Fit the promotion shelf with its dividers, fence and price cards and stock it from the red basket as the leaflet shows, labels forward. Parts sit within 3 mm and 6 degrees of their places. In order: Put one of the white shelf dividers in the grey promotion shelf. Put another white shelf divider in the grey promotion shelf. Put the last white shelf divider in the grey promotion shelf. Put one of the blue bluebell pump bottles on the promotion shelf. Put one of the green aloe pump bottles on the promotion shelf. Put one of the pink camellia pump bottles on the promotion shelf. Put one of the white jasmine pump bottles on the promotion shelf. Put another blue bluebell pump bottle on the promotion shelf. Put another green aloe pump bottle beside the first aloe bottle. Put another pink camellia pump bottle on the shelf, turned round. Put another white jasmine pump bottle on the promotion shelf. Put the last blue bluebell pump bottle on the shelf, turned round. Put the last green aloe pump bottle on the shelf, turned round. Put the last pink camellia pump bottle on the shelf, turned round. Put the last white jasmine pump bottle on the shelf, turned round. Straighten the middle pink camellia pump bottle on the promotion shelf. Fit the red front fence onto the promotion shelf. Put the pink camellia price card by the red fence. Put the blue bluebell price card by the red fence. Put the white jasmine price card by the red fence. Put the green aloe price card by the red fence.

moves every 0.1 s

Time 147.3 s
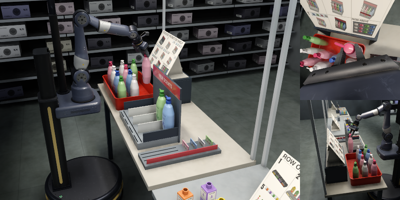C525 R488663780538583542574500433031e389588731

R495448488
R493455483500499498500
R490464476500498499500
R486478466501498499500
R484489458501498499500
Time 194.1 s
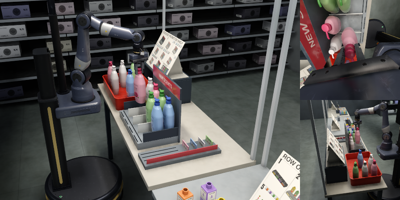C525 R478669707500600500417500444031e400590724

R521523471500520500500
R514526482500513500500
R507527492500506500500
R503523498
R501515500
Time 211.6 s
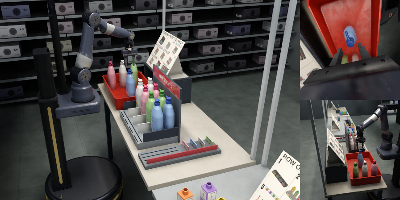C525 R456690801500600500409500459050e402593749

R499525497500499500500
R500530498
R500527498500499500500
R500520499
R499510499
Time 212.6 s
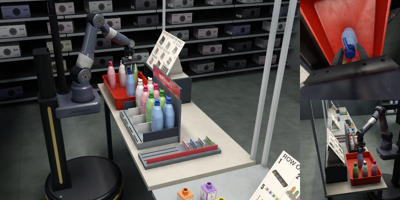C525 R456704800500600500409500458040e407596754

hold
hold
hold
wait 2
R500493499
R500485499
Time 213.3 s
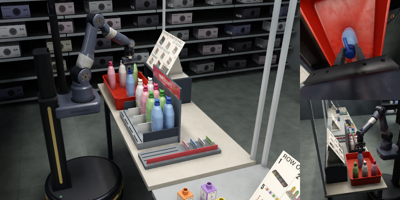C525 R456703800500600499409499458031e407595753

R500471500
R499459499
R500452499
R500452499
R499459497501498499500
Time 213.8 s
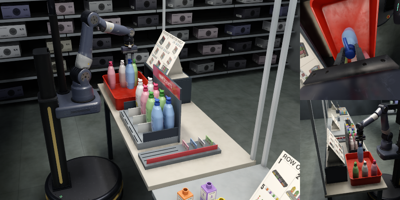C525 R456681800500600499410499457031e400592747

R497469492501496499500
R494480481501491500500
R490488470500485500500
R485494460500480500500
R482496453500476500500
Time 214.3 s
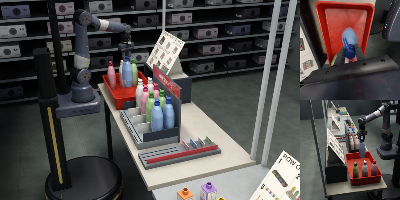C525 R451675786500600500424500435031e391589737

R481498449500474500500
R480498447500473500500
R480498447500473500500
R481498447499473499500
R482499447499473499500
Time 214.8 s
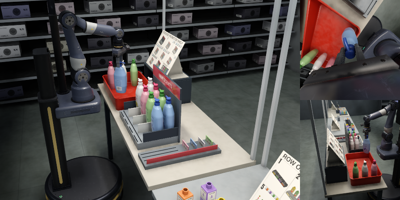C525 R441675757500600500466500406031e371588724

R484499446500472500500
R493498446500472500500
R503497444499471500500
R514497446499471500500
R521497448499472499500
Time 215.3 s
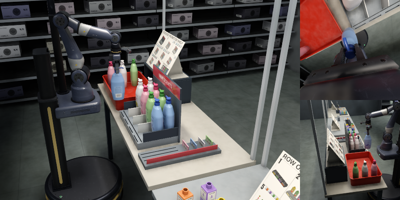C525 R442676728500600501520501402031e362590728

R524497448499473499500
R525497448499473500500
R525497448499473500500
R526497448499472500500
R525497447499472500500
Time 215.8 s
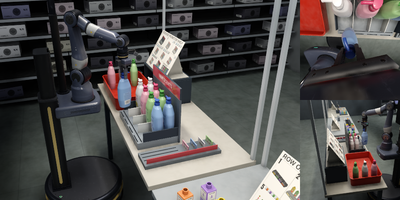C525 R455675701499600500566501425031e379588729

R525498447499472499500
R525498448500473499500
R525497449500473500500
R525497449499473500500
R525497448499473499500
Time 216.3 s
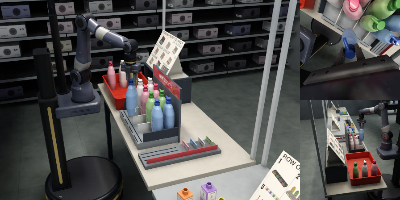C525 R469675673500600501595501468031e399590717

R525498447499472499500
R524498448499472499500
R524497450499473500500
R523498453499475500500
R520503460500478499500
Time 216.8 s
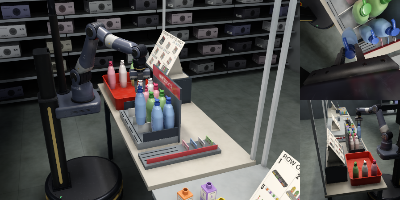C525 R482675646499600500598501518031e416600699

R515509469500483499500
R510517481499489499500
R505523491499494500500
R502521498500498500500
R500514501
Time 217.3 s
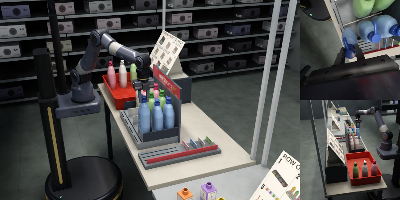C525 R486686638500600500595500532031e424608691

R500505502
hold
hold
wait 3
R498497502
R498496503
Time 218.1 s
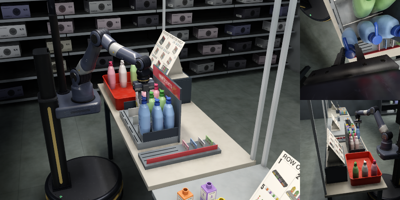C525 R486687639500600500595500532031e424608691

hold
hold
hold
R500500502
R502504503500501500500
R504507504
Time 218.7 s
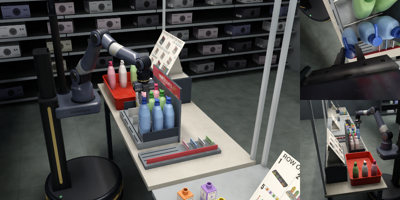C525 R487689640500600500595500532031e424608691

R504508504499501500500
R502508504
R501507503
R500506501
R499507501500500500519
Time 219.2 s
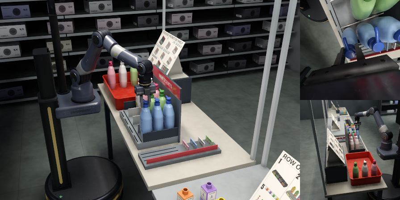C525 R489694641500600499595500531031e426609691

hold
hold
hold
hold
hold
R500492500
